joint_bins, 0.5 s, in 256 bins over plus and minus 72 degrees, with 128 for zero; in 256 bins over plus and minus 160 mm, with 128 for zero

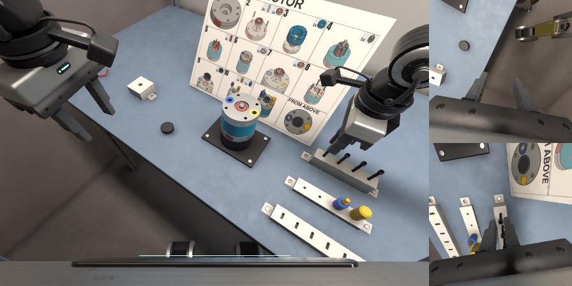R joints 85 71 -93 129 -96 85 -1, 333 -265 88, 0 0 -100, 86 -51 0, 15. L joints 107 60 -93 132 -76 93 -38, 313 199 195, 0 0 -100, -93 36 0, 50. Torso joints 383. Base. Head 0 57. Camera 110 0 442, 54 0 -84, 0 -100 0

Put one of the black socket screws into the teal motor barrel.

127 128 127 128 127 127 128 1 128 128 128 128 128 128 128 116 128 128 128 128 128 128
